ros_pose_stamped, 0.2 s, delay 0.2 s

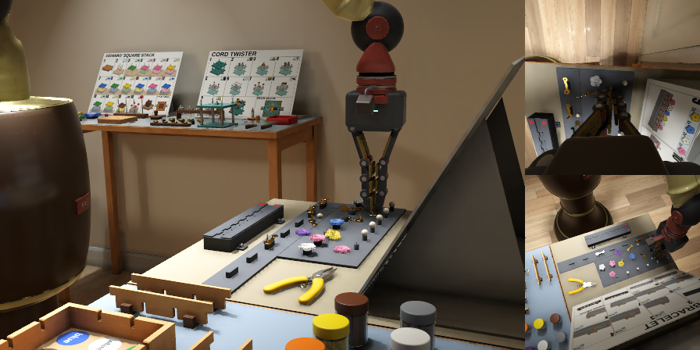R 728 -50 31, 0 0 -100, 97 -24 0, 1. Camera 636 -1063 287, -9 97 -21, 100 9 -2
pose: {position: {x: 0.7275, y: -0.0495, z: 0.0306}, orientation: {x: -0.788, y: -0.616, z: -0.001, w: 0.001}}
gripper: {position: 0.0012}

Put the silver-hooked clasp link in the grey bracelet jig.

pose: {position: {x: 0.7154, y: -0.0521, z: 0.0528}, orientation: {x: -0.851, y: -0.525, z: -0.001, w: 0.000}}
gripper: {position: 0.0000}
